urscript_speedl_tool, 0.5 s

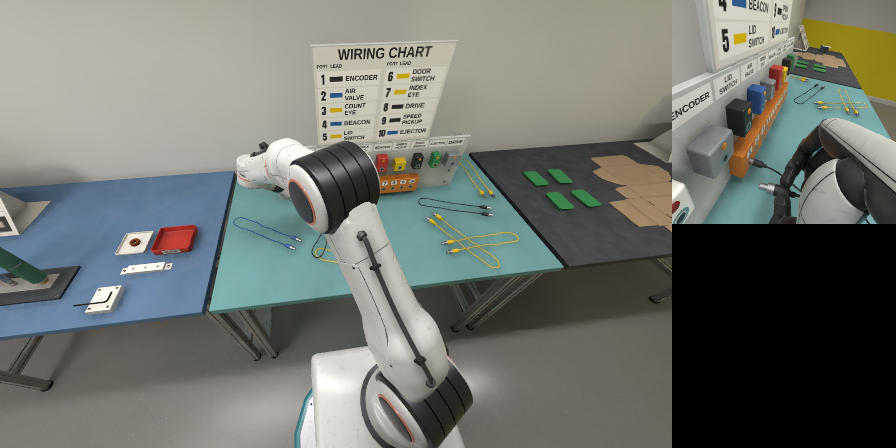R -100 630 686, -4 90 43, 100 1 8, 1, tips 24 49 154, 26 80 157, 9 64 92, -15 60 82, -31 58 75. Base. Head -8 49. Camera 1594, 0 75 66, 100 0 0

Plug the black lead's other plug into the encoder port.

speedl(in_tool([0.072, 0.006, -0.019, -0.01, 0.00, 0.02]), a=5)
rq_move(255)
set_thumb([0.000, 0.000, 0.000])
set_index([0.000, 0.001, 0.002])
set_middle([0.000, -0.002, 0.003])
set_ring([0.000, -0.003, 0.004])
set_little([0.000, 0.000, 0.000])
set_base([0.000, 0.000, 0.000])
set_head([0.00, 0.00])
